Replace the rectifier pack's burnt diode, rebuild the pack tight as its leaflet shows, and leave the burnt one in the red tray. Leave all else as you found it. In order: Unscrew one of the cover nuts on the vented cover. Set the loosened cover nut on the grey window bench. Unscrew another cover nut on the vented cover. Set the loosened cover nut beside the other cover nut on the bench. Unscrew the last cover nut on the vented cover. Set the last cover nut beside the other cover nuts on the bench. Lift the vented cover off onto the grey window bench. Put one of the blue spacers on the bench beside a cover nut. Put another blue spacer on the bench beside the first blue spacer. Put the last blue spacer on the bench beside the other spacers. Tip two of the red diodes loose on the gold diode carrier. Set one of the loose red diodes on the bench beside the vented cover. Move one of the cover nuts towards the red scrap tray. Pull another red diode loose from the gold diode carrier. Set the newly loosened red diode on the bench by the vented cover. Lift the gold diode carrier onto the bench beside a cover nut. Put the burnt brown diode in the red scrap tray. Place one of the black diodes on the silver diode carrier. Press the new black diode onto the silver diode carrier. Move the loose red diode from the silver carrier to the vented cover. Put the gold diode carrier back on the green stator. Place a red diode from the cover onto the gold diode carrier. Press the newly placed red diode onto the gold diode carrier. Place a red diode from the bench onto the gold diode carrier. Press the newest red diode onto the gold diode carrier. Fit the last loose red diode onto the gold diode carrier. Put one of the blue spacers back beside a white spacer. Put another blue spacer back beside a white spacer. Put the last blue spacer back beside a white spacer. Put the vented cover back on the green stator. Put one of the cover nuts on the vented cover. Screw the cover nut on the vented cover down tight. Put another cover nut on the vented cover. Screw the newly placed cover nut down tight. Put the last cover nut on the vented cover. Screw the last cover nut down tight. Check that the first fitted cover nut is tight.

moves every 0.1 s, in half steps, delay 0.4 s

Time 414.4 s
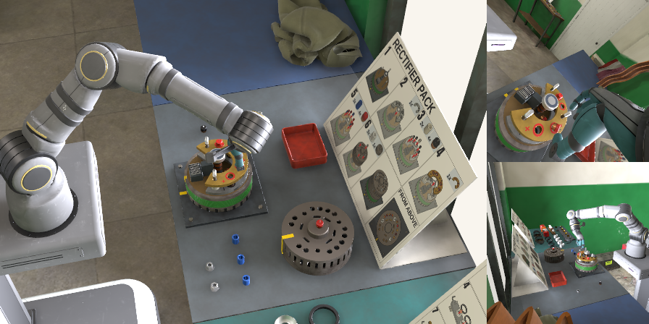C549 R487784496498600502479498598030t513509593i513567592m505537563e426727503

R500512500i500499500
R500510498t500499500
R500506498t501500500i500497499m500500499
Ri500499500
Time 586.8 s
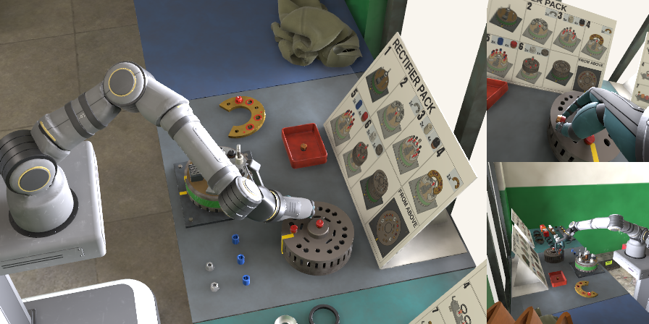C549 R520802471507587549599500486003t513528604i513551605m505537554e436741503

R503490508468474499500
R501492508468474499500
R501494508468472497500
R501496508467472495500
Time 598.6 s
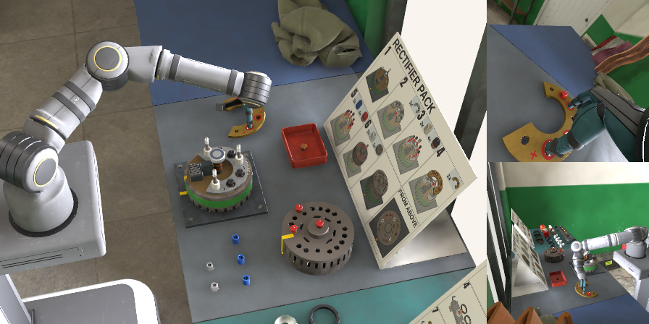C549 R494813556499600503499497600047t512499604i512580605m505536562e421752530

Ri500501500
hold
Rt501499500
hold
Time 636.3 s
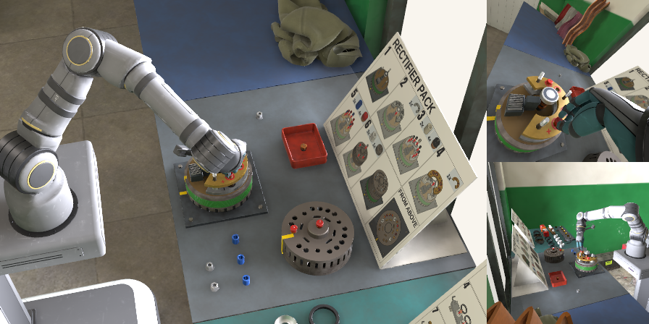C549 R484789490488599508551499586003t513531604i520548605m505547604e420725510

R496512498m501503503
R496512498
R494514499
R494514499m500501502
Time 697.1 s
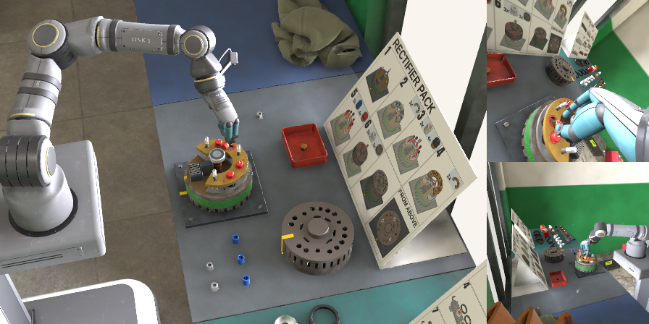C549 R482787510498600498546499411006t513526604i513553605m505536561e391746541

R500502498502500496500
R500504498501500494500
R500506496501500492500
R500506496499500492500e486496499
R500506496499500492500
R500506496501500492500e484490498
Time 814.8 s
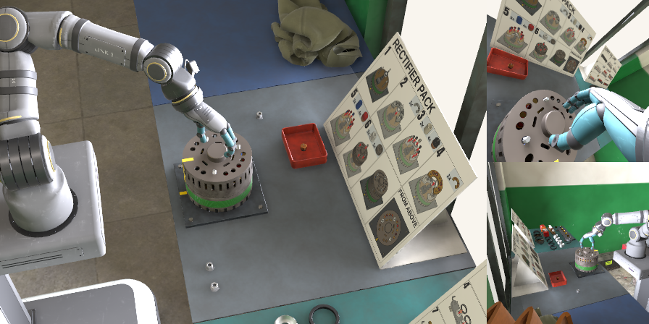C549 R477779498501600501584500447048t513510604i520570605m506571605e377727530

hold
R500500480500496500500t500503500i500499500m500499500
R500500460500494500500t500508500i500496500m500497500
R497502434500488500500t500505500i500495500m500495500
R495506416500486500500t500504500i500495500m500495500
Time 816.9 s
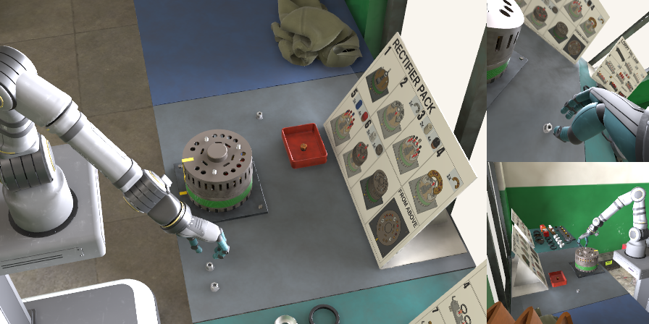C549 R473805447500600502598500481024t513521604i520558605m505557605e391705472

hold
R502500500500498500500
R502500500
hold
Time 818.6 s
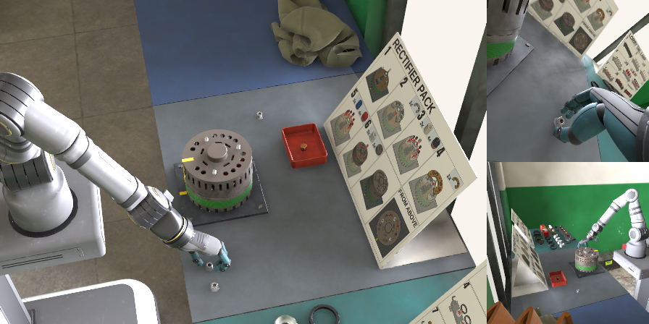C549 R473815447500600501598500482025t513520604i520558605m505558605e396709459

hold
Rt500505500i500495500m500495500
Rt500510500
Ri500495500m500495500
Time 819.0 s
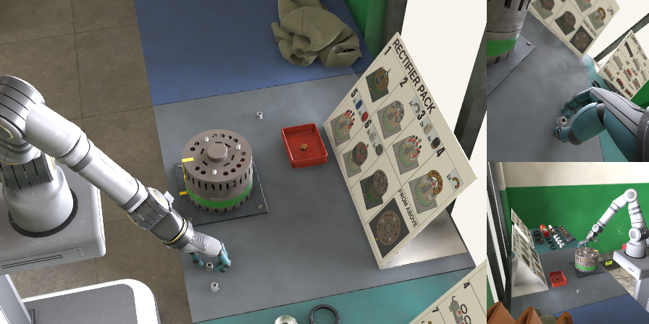C549 R473816447500600501598500482025t513520604i520558605m505558605e396710458

Rt500503500i500495500m500495500
Rt500503500i500495500m500495500
Rt500502499i500498499m500498499
Rt501509497i499497498m500497498
Rt501515495i499495498m499495497
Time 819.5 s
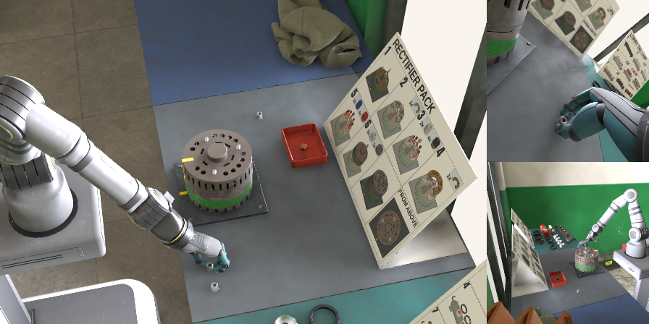C549 R473816447500600501598500482013t513528604i520553605m505553605e396710458

Rt501514495i499494498m499494497
Ri499493498m499493497
Rt501507498i499495499m500495498
hold
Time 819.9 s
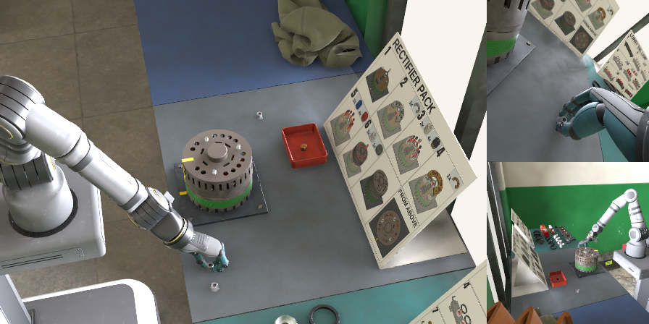C549 R473816447500600501598500482009t513529604i520550605m506551605e396710458

hold
Rt500508497
hold
hold
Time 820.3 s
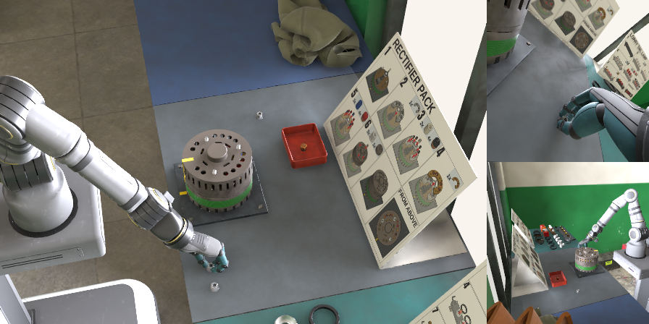C549 R473816447500600501598500482006t513532603i520549605m505551605e396710458

R500482500500496500500
R500462500500490500500
R500446500500476500500
R500440500500466500500
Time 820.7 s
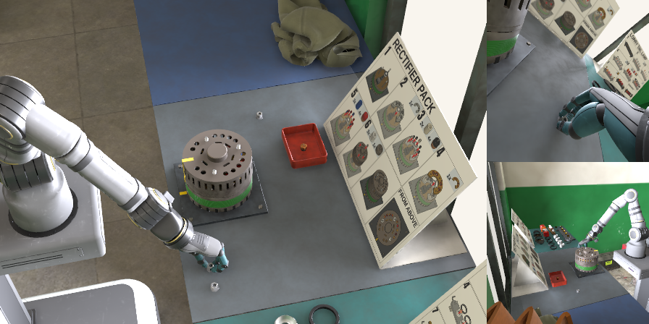C549 R473816447500600501598500482006t513531604i520549605m505551605e396710458

R502442502500458500500m500495498
R501448506500456500500t501510497i499496498m500494498
R503456508500454500500t501512496i499495498m500493497e486500497
R503462510502454500500
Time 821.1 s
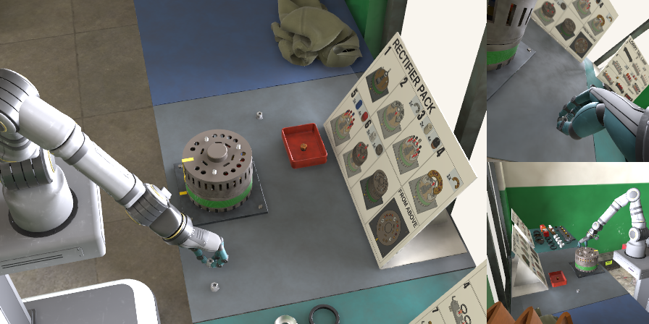C549 R473810448500600501599500488006t513531604i520549605m505551605e393708461

R503468514502454500500t501513495i499494498m500492497
R503472514502456500500t500511496i499495498m500493497
R503476514500456500500t500510497
R505478514500456500500t500508497i500497499m499494498
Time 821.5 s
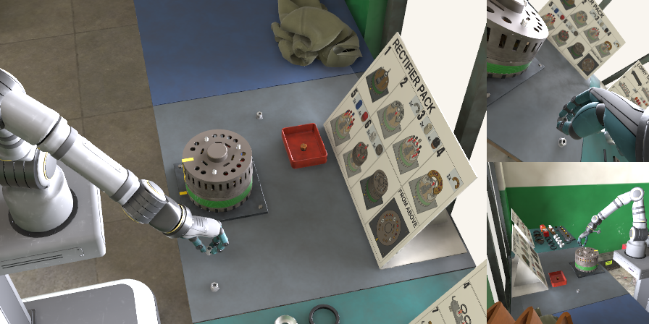C549 R473799449500600501598500519006t513531604i519549605m505551605e387707462

R506478516500456500500
R504478516500456502500
R504478516500456502500
R504480516500454500500
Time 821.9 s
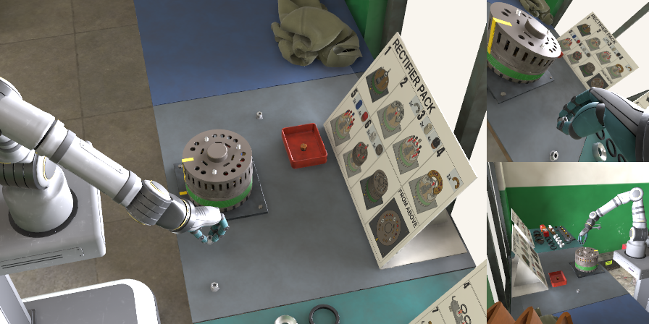C549 R474794452500600501588499547006t513531604i519548604m506551605e387709457

R502480518502454500500
R502480520502456500500
R502480522500456500500
R502480524500456500500
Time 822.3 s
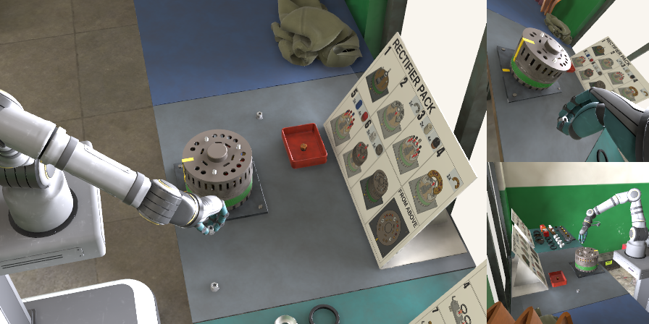C549 R474791455499600501574500567006t513531604i520548605m505551605e388710453

R503480526500456500500
R503482528500456500500
R503482530500456502500
R503484530500454502500
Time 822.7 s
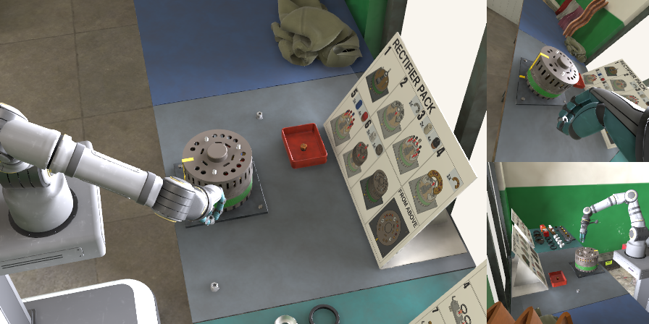C549 R475787458499600501552499586006t513531604i520548605m505551605e391713448

R503484530500454500500
R503486530500456500500
R501488530500456500500
R501490530500456500500
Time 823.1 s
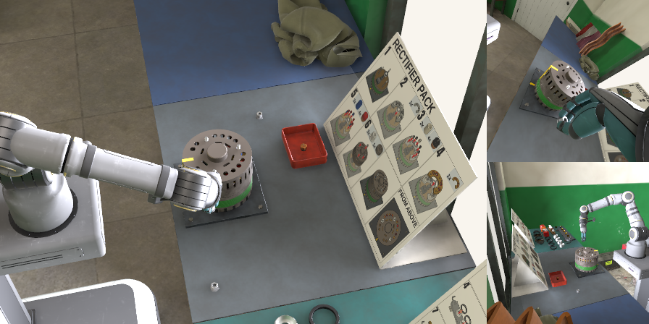C549 R475783463499600501525500597006t513531604i520548605m505551605e396716445

R503492528500456500500
R503492528500456500500
R503496528500456502500
R503498528500456500500
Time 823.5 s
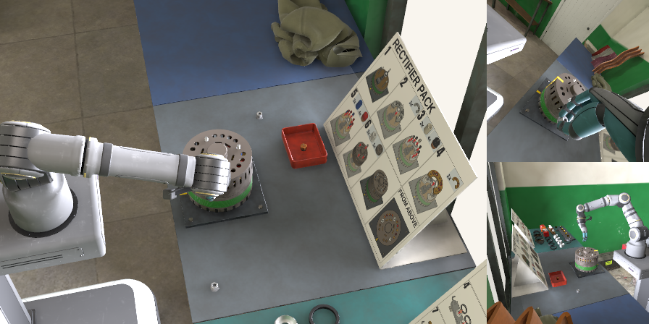C549 R475781469499600500496500600006t513531604i520548605m505551605e402719443

R503500528500456500500
R503500530500454500500
R503500532500454500500
R503502532500456500500
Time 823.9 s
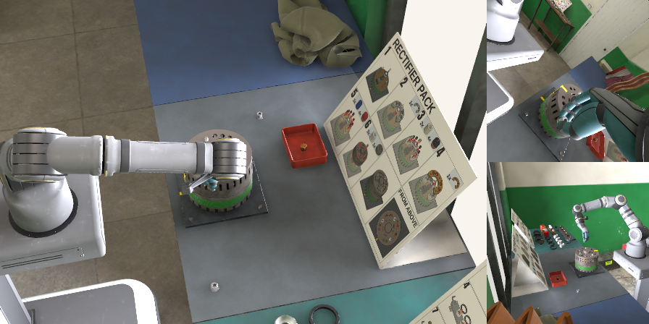C549 R475779475498600500465500594006t513531603i520548605m505551605e411724444

R501502532500456500500
R501502530500456500500m500493497
R503500528500456500500
R502500524500456500500
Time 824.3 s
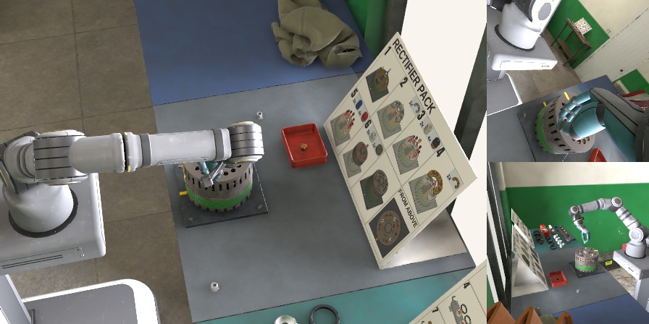C549 R475779480499600500442500581006t513531603i520548605m505551605e416726445

R502502520500456500500
R502504516500456500500
R503506512500456500500
R501508506500456500500
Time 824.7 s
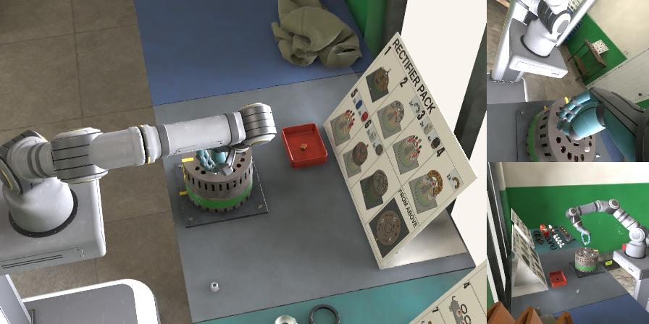C549 R475780485499600499421500562006t513531603i520548605m505551605e423729449

R500510502500462500500
R500512500500472500500
R500508502498484500500
R500504500
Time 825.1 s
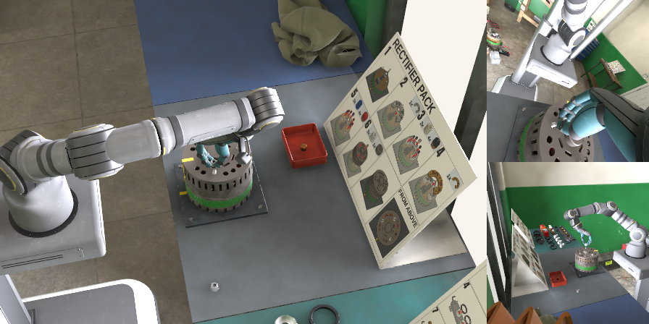C549 R475781488499600499407499537006t513531603i520548605m505551605e428732453

hold
hold
R502502496
R503504494
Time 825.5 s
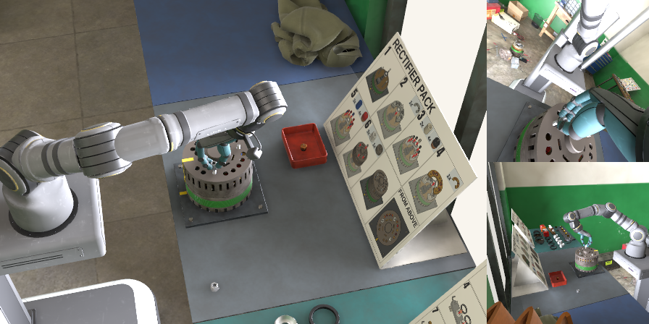C549 R475783488499600499402499518006t513531603i520548605m505551605e431734455

R501506494
R500506498
R500506500
R500504500
R500504500502500500500
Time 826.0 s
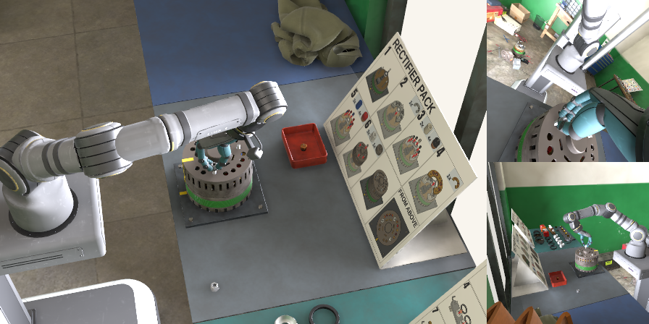C549 R475783488499600498402500518006t513531603i520548605m505551605e431734456

R500504500
hold
R502504500
R502502500
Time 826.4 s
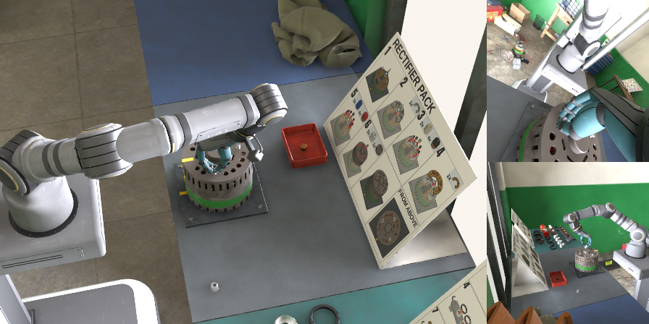C549 R475784488499600498402499518006t513531603i520548605m505551605e431734455

hold
Rt500509497m500492496
Rt500510497
Rt500512496i499496499m499491495
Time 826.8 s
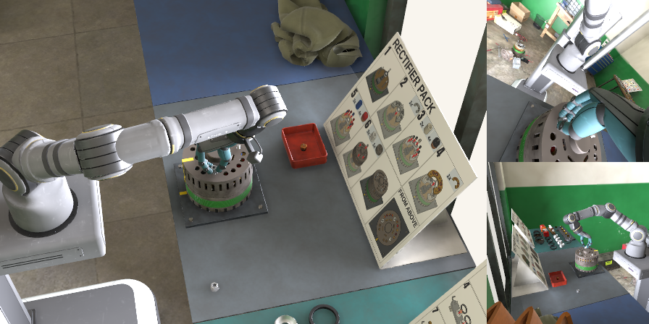C549 R475785488499600499402499518006t513531603i520548605m505551605e431734455

R502500500500502500500t500513495
R502498500500512500500
R500498500500526500500i499495498
R500498500500544500500e486496479
R500498500500558500500
R500498500500566500500
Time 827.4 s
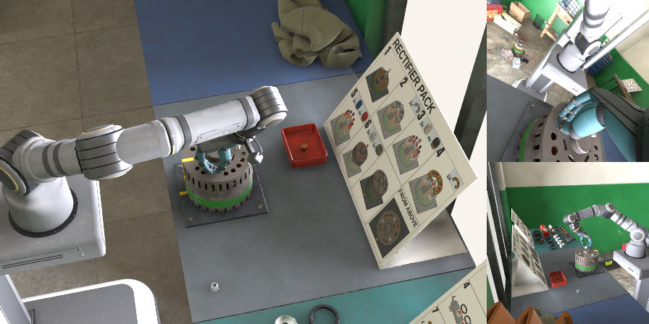C549 R475785488499600499402499518005t513532604i520549605m505550604e431735455

R500498500500568500500
R500498500500568500500
R500498500500568500500
R500498500500568500500
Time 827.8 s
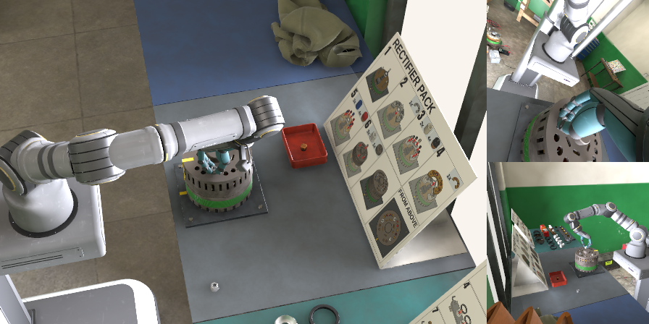C549 R475785488499600499414499551005t513532604i520548605m504550604e427733450

R500500500500568500500
R500500500500566500500
R500500500500566500500
R500500502502568500500
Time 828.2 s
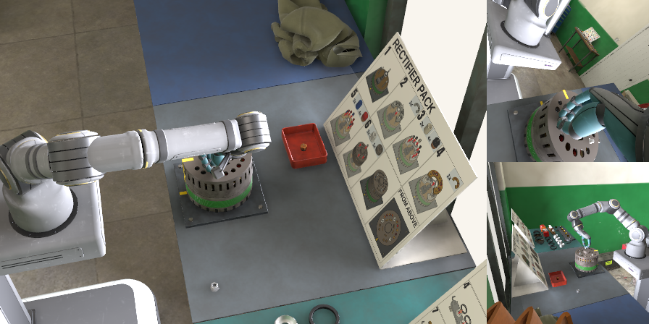C549 R475785488499600499443500582005t513532604i520548605m504550604e419728446

R500498502502568500500e442464508
R500498500500568500500
R500500502500566500500
R502500502500566500500
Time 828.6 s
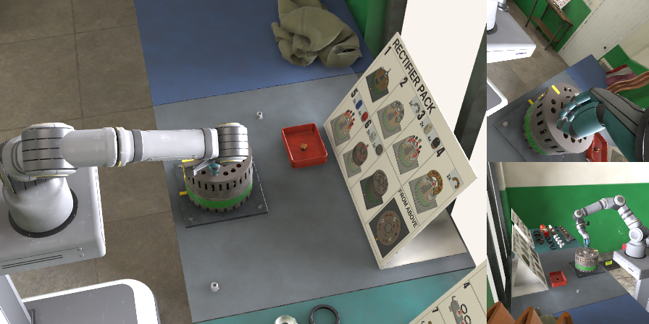C549 R475785488499600500478500598005t513532604i520548605m504550604e411722446

R502498500500568500500t499513495
R502498500500568500500
R502498500500568500500
R502498500500566500500
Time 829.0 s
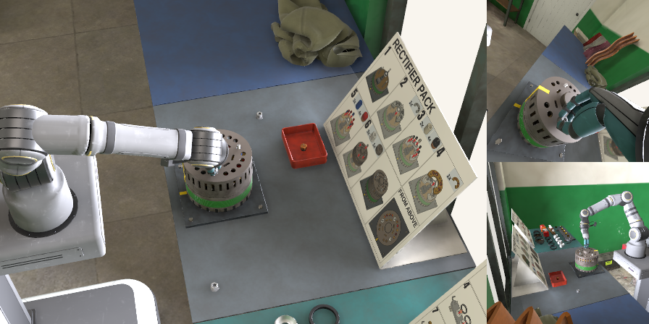C549 R476785488499600501521500598005t513531604i520548604m504550604e400715449

R502500500500566500500
R502502500500568500500
R500502502500568500500
R502500502500566500500e467498507
